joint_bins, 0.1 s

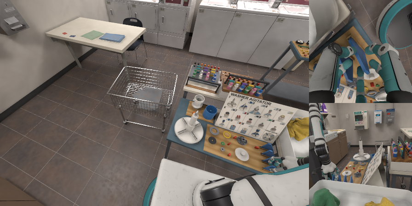R joints 59 56 86 7 46 -149, 369 -474 795, 1 16 -99, 10 98 16, 42, tips 0 -29 147, 28 -9 146, 17 24 147, -17 23 146, -27 -9 146. Torso joints 705. Base. Camera 14 204 1645, 59 17 -79, 28 -96 0

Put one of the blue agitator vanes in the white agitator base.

128 129 128 128 128 128 67 128 128 128 128 128 128 128 128 128 128 128 128 128 128 128 128 128 128 128
